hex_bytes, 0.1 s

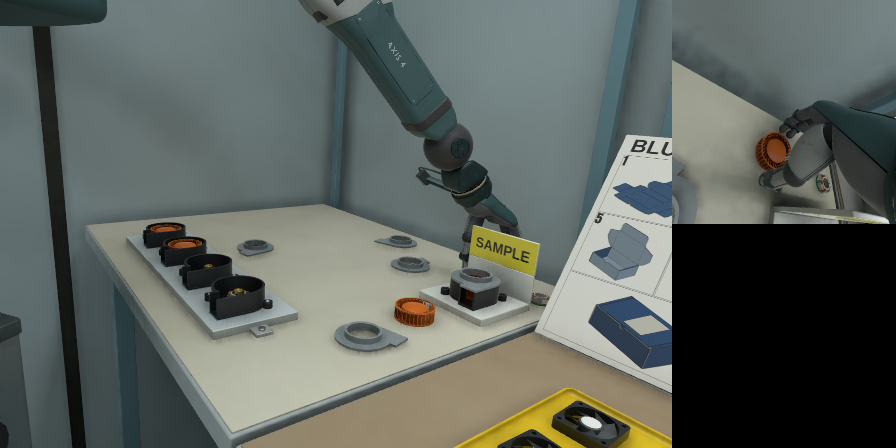R 284 261 808, 1 100 0, 95 -1 30, 68, tips 15 5 124, 24 88 126, 6 88 125. Base. Camera 286, 1 24 97, 100 -5 0

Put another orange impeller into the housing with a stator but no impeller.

80080080080080080064F800800800800800800800800800800800800
